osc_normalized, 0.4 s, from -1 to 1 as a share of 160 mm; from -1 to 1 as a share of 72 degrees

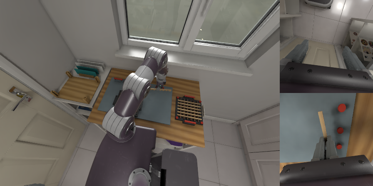R -110 -625 69, 0 -1 -100, 10 -100 1, 8. L 382 157 205, 0 0 -100, 0 100 0, 94. Base. Head -80 58. Camera -49 -71 848, 9 -52 -85, -98 -18 0

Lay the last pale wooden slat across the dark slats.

[0.341, 0.373, 0.043, 0.003, -0.001, 0.375, 1.00, 0.000, 0.000, 0.000, 0.000, 0.000, 0.000, -1.00, 0.000, 0.000, 0.000, 0.000, 0.000]
